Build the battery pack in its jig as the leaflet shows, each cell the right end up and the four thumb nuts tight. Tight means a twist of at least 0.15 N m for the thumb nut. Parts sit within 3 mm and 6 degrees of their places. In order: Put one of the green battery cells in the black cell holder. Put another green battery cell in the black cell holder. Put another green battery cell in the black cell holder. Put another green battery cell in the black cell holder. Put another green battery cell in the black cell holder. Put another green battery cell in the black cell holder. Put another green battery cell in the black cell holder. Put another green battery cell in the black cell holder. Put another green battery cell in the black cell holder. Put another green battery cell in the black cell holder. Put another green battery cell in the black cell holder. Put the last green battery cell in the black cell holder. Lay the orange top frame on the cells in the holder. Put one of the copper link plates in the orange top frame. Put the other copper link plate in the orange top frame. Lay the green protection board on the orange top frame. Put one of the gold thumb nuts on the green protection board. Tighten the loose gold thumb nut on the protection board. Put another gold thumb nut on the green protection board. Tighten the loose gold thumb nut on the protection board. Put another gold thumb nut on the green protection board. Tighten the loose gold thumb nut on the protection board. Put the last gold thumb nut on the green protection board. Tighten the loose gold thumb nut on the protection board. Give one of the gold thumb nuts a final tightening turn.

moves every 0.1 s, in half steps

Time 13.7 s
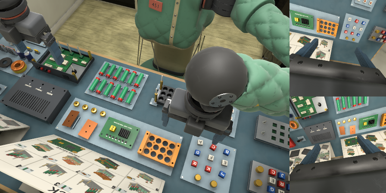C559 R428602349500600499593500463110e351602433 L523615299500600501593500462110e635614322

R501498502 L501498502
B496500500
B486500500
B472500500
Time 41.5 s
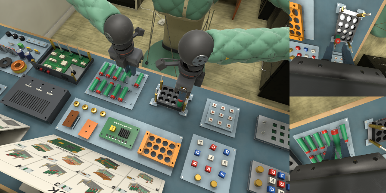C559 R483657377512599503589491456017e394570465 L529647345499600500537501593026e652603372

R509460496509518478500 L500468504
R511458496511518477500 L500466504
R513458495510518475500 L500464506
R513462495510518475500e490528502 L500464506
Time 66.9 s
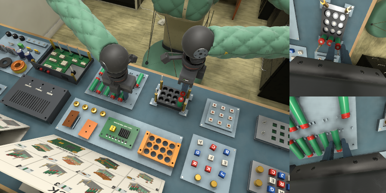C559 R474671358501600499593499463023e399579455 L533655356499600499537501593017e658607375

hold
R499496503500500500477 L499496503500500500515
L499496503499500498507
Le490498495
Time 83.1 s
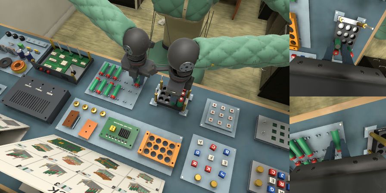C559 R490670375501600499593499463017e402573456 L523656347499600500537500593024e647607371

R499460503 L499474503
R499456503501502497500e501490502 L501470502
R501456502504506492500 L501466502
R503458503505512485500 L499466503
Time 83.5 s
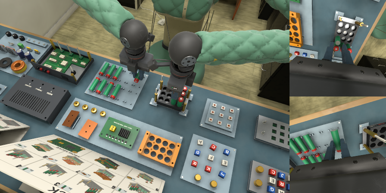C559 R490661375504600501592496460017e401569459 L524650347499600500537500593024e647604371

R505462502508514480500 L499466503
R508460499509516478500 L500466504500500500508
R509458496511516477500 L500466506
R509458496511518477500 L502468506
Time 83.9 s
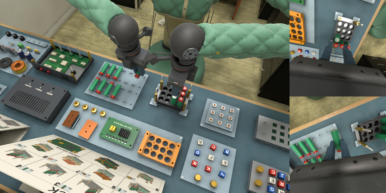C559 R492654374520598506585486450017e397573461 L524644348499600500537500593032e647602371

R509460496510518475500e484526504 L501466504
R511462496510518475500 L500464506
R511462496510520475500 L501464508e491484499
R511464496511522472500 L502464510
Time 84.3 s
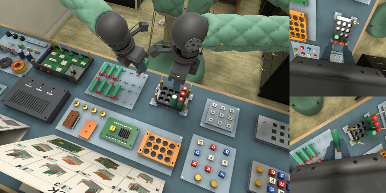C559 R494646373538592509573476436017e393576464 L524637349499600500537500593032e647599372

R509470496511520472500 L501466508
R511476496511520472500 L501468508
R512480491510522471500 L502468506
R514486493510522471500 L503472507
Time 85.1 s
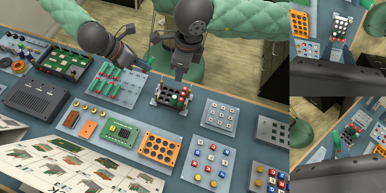C559 R500640369574567505537466414017e384592467 L525628351499600500537500593032e647594372

R514488493510522471500 L493490509
R514486493512522470500 L492490512
R515486490512522470500 L490490514
R515486488512522470500 L489492515
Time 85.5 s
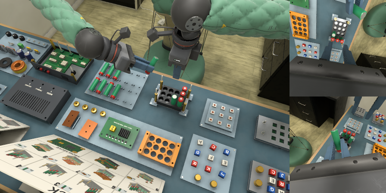C559 R503638367587550497515468406017e381601470 L523627353499600500537500593032e646594372

R515488490512522470500 L488492513e481494494
R515490490511520472500 L488494513
R515490490511520472500 L488494513
R514488491509520473500 L488496513
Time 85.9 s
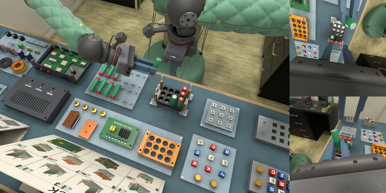C559 R506637364594532488496476403017e378610471 L520626355499600500537500593032e644592372

R514488491509522473500 L489494511
R515488490510520475500 L490494512
R515490490510518475500 L493496509
R515490490510518475500e501554497 L495496508
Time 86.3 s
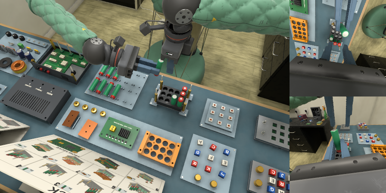C559 R509635362596517476478485403017e377620472 L518626357499600500537500593032e642592371

R516492492510518475500
R516490492509518478500
R518496491508516480500 L501500502
R522494490506514481500
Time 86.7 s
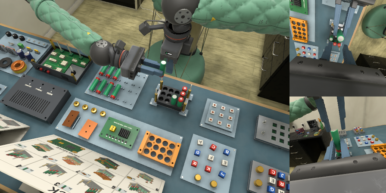C559 R513634360594504465465496406017e377629473 L518626357499600500537500593032e642591371

R526494490504508488500
R524496491502504495500
R523494493
R518498496
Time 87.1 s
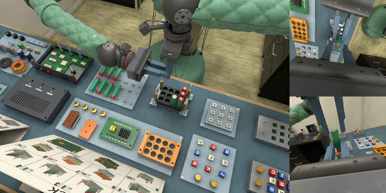C559 R518634358593501463463499407017e380634470 L518626357499600500537500593032e642591371

R510496498
hold
R501496502
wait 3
L501496502498500501468
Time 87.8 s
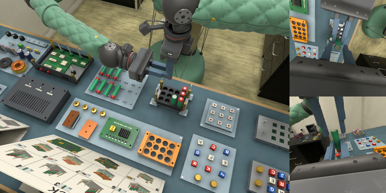C559 R519634357593501463463499407017e380634468 L518626357499600500537500593032e642591371

hold
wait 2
L499498503
hold
hold
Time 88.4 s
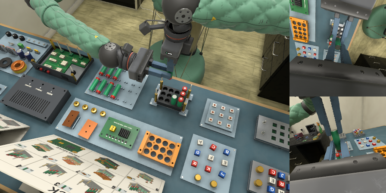C559 R519634357593501463463499407017e380634468 L518626357499600499537501593017e642591371

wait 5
R501496502500500500515
R501496502500500500506
hold
hold
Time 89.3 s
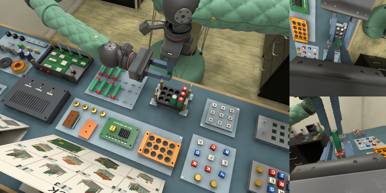C559 R519633357593501463463499407032e380634468 L518626357499600499537501593017e642591371

hold
hold
hold
hold
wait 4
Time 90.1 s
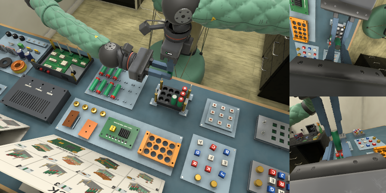C559 R519634357593501463463499407023e380634468 L518626357499600499537501593017e642591371

R491498505 Le488514496
R482498509 L501498504
R473496512 L503500501
R470494516498498501500 L506498500
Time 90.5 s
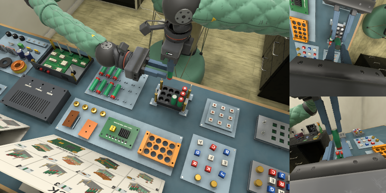C559 R515633359593501463463499407023e379634471 L518626357499600499537501593017e642592371

R468498518496494508500 L512504498
R468502518493488515500 L517506494
R470500516491486521500 L521506492
R470504516491484522500 L521506492
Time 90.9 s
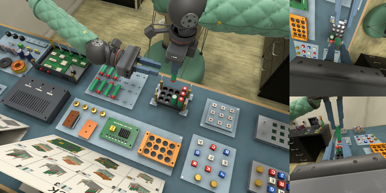C559 R508634362595509470471490405023e376629475 L522628355499600499537501593017e645593372

R470504516491482522500 L519506493
R469506514490482525500 L517506494
R468504512490482525500 L515508494
R466504513490480525500e505460492 L512510498
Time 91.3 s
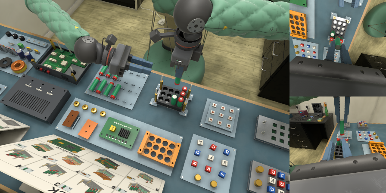C559 R501636364595524481486480403023e375620476 L525630353499600499537501593017e648595373

R464506511489480528500 L508512499
R466506511489480528500 L503514501
R464508511489478528500 L501520502
R464508511489478528500 L499522503
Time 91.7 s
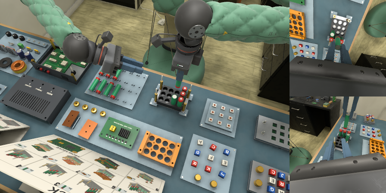C559 R493638366591541493505471404023e375612476 L526634353499600499537501593017e649597373

R465506509489478528500 L499526503
R467506508488478530500 L501528502
R467506508488478530500e516464481 L502530499
R467506508488478530500 L502530499
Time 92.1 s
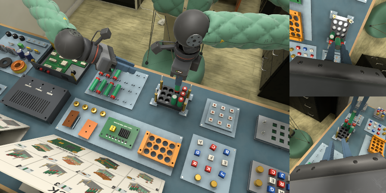C559 R486640367581558502527466410023e377604475 L526641353499600499537501593017e650600372

R468506506488478530500 L501530502
R469508503488478530500 L501528502e492512496
R471508502488478530500 L501528502
R475506503488478530500e523468476 L501524502
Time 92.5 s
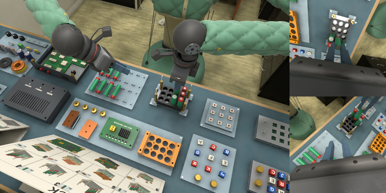C559 R480642367566574508548466419023e380597473 L526647353499600499537501593017e650602372

R478508500488478530500 L499520503
R480514497488478530500 L499518503
R481520494489478528500 L499512503
R481522494489480528500 L499506503
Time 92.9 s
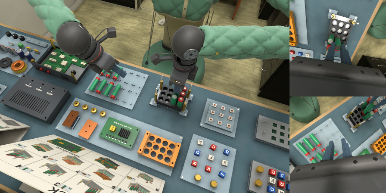C559 R475645366548587510566471431023e383590470 L526651353499600499537501593017e650604372

R481524494487480528500 L499504503
R481524494487480528500 L499502503
R481526494489480528500e524482474 L499502503
R483524494490480525500 L501500502
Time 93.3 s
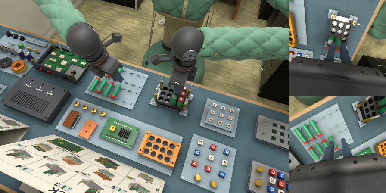C559 R472651364529595508580480443023e387586467 L526652353499600499537501593017e650605372

R483526494490480525500
R483528494490482525500
R483528494489484523500
R485526495489484521500
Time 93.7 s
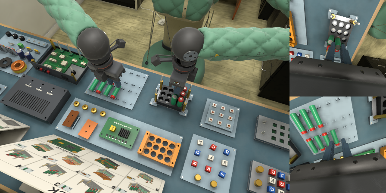C559 R468657362512599503589491455023e390583464 L526653353499600499537501593017e651605372

R488526496491484521500
R490522497492486520500
R494522500494492513500e515500482 L499498503
R499522503
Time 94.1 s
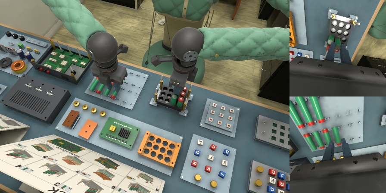C559 R467663361501600499593499463023e393581462 L526653353499600499537501593017e651605372

R499522503
R499522503
R499520503 L499496503
R501516502
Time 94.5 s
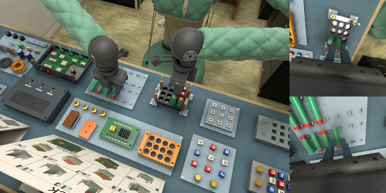C559 R467667361501600499593499463023e392583461 L526653353499600499537501593017e650605372

R499516503
R499514503
R499512503
R499510503
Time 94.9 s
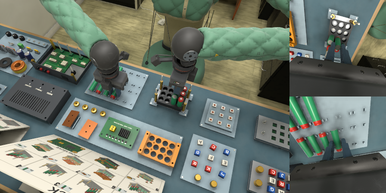C559 R467671361501600499593499463023e392585460 L526653353499600499537501593017e651605372

hold
hold
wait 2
R501496502
L500496504
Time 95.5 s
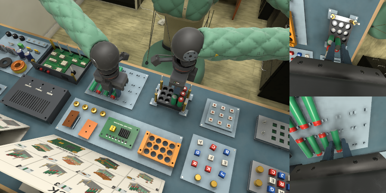C559 R467671361501600499593499463023e392585460 L526653353499600499537501593017e650605372

hold
R499494503
L499498503
L500502504
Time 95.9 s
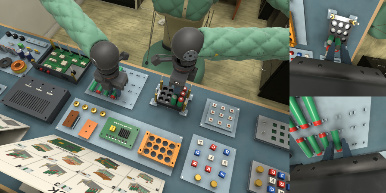C559 R467671361501600499593499463023e392585460 L526653353499600499537501593017e651605372

L500504504
L499504503
L499504503
hold
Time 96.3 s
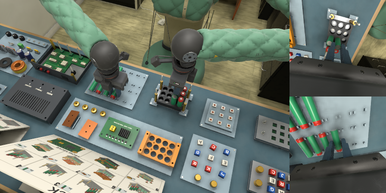C559 R467671361501600499593499463023e392585460 L526654353499600499537501593017e651606372

hold
L499498503
hold
hold
R499498503500500500477 L499496503500500500515
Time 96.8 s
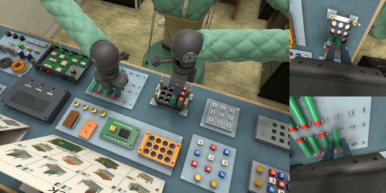C559 R467671361501600499593499463023e392585460 L526655353499600499537501593017e651606372

L499496503500500500507
hold
hold
hold
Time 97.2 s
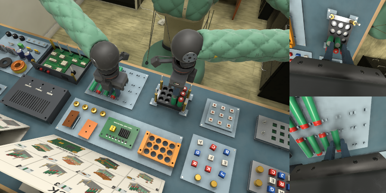C559 R467671361501600499593499463017e392585460 L526655353499600499537501593024e651606372

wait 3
R501484502 L500490504
R501472502 L501482504
R501460502e509488496 L501474502
R500458504 L500470500
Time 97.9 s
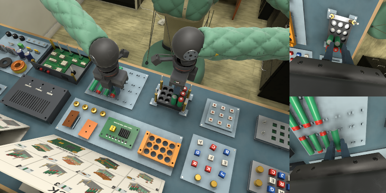C559 R467667361501600499593499463017e393583461 L526652353499600499537501593024e651605372

R505456507504506492500 L498466501
R508458510507512485500 L499464503
R510462509509514479500 L498466505
R514462510509516478500 L498468505499500498508e486486497
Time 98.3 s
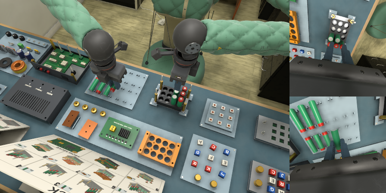C559 R469658362510599503590492457017e391582463 L526646353499600499537501593024e650603372

R517460511509516478500 L499468503
R519456510509518478500 L499470503500500500500
R521458511510518475500 L499470503
R524460512512518474500 L501468502
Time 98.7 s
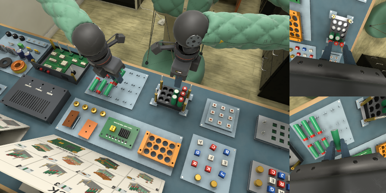C559 R473650364527596507581481445017e388584466 L526640353499600499537501593032e650599372

R522464513512520474500e491522504 L501468502
R522466513511520472500 L501470502
R523468511511520472500 L501470502
R524474508510522471500 L501470502
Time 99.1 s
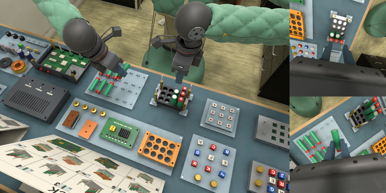C559 R477644366546588510568472432017e385588468 L526634353499600499537501593032e649597373

R523480504510522471500 L499474503
R527486503512522470500 L497476503
R530486501512522470500e492538496 L497478503e489490498
R532488501512522470500 L499480503
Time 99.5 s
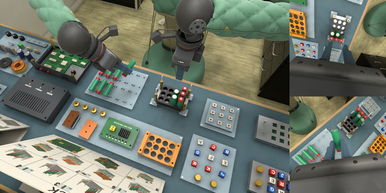C559 R483641367564576508550467420017e382594470 L526629353499600499537501593032e649595373

R532486501510522471500 L499484503
R534488500512522470500 L495488504
R533488496512522470500 L491492505
R532488494512522470500 L489492506
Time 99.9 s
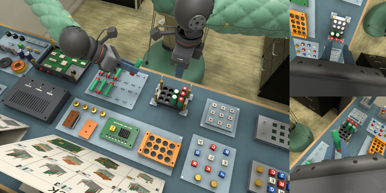C559 R490639366579561503529466411017e379602472 L525627354499600499537501593032e648594373

R533488496512522470500 L488494507
R533488496510522471500e495544498 L486494507
R534486494510522471500 L485494510
R533486492511522472500 L485492510
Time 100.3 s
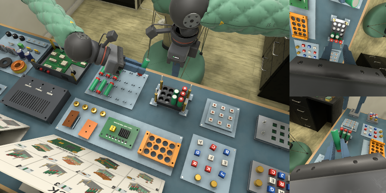C559 R497637365590543494508470405017e377609473 L522627355499600499537501593032e645592372

R536490493511520472500 L485492510
R535488491511520472500 L486492509
R533490492511520472500 L488494509
R531488493509520473500 L490496508
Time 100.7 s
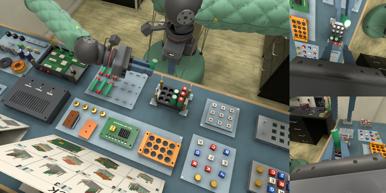C559 R504636363595526483489479403017e377618473 L519626356499600499537501593032e642592372

R530490493510520475500 L492496507
R530490493510518475500 L493496505
R527492492509518478500
R527492492509516478500
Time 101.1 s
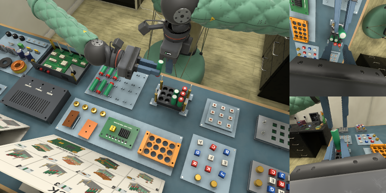C559 R510635361595511472473489404017e377627473 L518626357499600499537501593032e641592371

R526490490509516478500
R526492488508514480500
R524494491
R524496491500504496500e517512477
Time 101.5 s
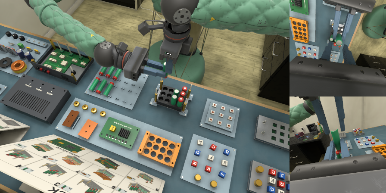C559 R515634358593501463463499407017e379636471 L518626357499600499537501593032e641592371

R523496493
R518496496
R510498498
hold
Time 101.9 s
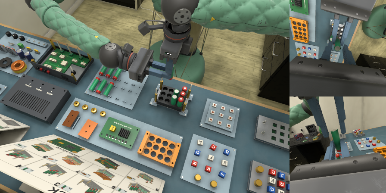C559 R519633357593500463463499407017e381635468 L518626357499600499537501593032e641591371

hold
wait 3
R501496504
hold
hold
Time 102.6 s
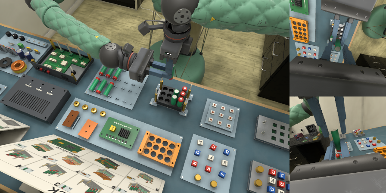C559 R519633357593500463463499407017e381635468 L518626357499600499537501593032e641591371

R499496503
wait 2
L503498503
L505496502500500500468
hold
L501496502
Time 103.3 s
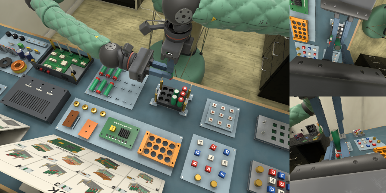C559 R519633357593500463463499407017e381635468 L518625357499600499537501593017e642591371

hold
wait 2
R501496502500500500515
R501496502500500500506
hold
